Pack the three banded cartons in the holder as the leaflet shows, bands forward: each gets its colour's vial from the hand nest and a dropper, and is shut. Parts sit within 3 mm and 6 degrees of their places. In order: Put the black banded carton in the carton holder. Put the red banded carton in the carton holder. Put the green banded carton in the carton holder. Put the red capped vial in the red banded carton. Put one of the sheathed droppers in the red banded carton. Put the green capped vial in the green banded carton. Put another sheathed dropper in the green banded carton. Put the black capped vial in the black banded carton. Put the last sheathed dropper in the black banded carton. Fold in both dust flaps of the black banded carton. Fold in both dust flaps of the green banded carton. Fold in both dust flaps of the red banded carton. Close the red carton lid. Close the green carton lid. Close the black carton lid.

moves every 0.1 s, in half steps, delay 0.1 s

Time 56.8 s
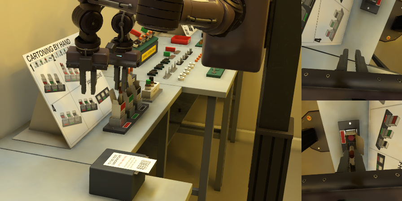C518 R480612635499600501404499526011e507513698 L460599587501598517600500496015e507527519

R504532502
R502526500500500500504
R502516502
hold
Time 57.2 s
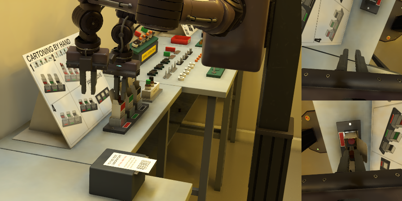C518 R480620635499600501404499526011e505516696 L460599587501598517600500496015e507526519

hold
hold
hold
R502470500
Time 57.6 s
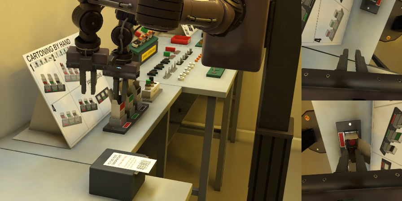C518 R480621635499600501404499526015e505517696 L460599587501598517600500496015e507526519

R504442504500500500513
R518432528
R532438551
R542468574e528474573
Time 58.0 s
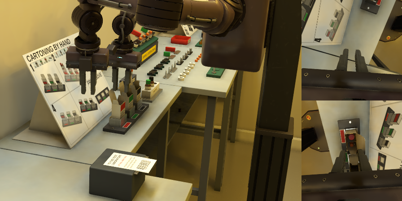C518 R481611637499600501404499527028e508511700 L460600586501598517600500496015e507526519

R549500589e529488581
R546516594e531500585
R542518596e537504585
R538518598e543508582
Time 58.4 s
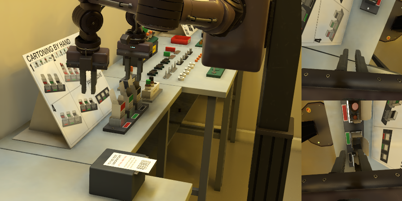C518 R491608656499600501404499527028e514508719 L460599587501598517600500496015e507526519

R535518601500500500500e553508583
R531518601e559508579
R529518603e564510574
R523518604500500498500e568514568
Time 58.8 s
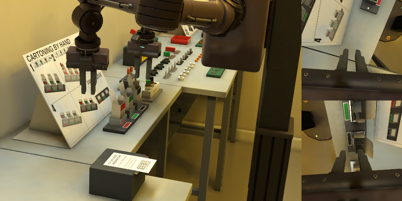C518 R498613678499600500404499526028e526509737 L460599587501598517600500496015e507527519

R519518602e569516560
R516516592e566524554
R511512577e556534545
R509510559500500500500e543528532
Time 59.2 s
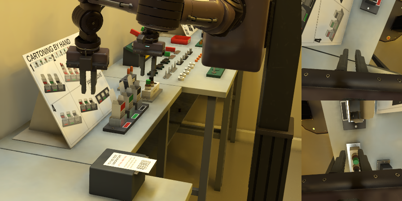C518 R502616700500600500404500526028e542514752 L460599587501598517600500496015e507527519

R507506541e529514517
R504502520e510508505
R501500506e498504500
hold
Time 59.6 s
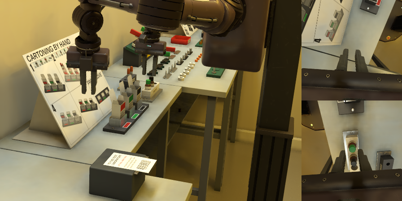C518 R503618709500600500404500526028e550518757 L460599587501598517600500496015e507527519

hold
hold
hold
R502514500
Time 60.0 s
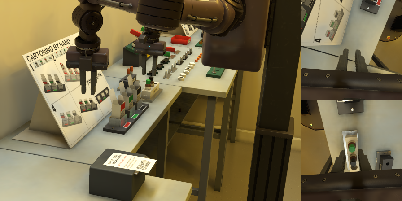C518 R503618709500600500404500526028e550518757 L460599587501598517600500496015e507527519

R502530500
R502532500e488526501
R502522500e494526503
R502510500e496516502
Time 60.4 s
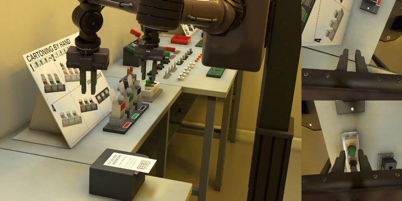C518 R503624709500600500404500526028e548521757 L460599587501598517600500496015e507527519

R502502500
hold
R504498500500500500484
R502500500
hold
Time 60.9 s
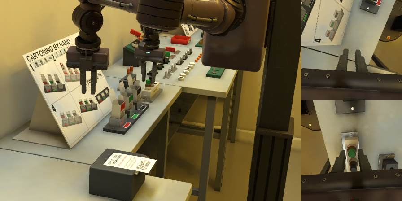C518 R503625709500600500404500526028e548523758 L460599587501598517600500496015e507526519

hold
hold
hold
hold
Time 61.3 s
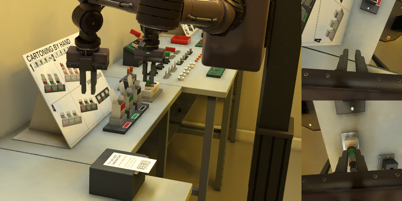C518 R503625709500600500404500526016e548523757 L460599587501598517600500496015e507526519

hold
R502472500
R502442498
R503420486
R503414470e497460488
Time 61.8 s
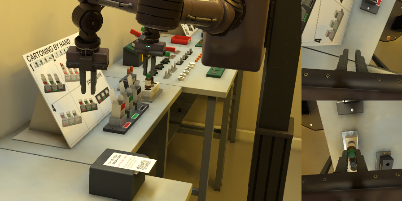C518 R503617709500600500404500526016e550521758 L460599587501598517600500496015e507526519

R499430442e468452471
R495452415e442444451
R488468403e429450440
R483478400e425468435
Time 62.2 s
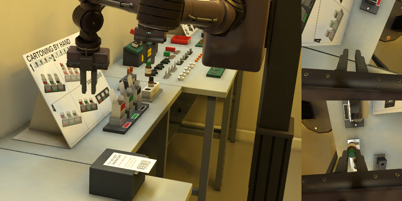C518 R502603694500600501404500526016e545510752 L460599587501599517600500496015e507527519

R477486400e422482431
R470492403e424490427
R464500405e429496422
R460504408e437502418
